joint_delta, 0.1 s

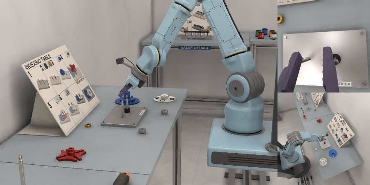R joints 34 24 43 133 45 -19 134, 540 30 906, 65 9 -75, 14 -99 0, 36. Torso joints 431. Base. Camera 82 1655 1387, 23 -93 -28, -97 -23 -2

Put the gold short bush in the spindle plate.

R384531454441615446472501 B500500500
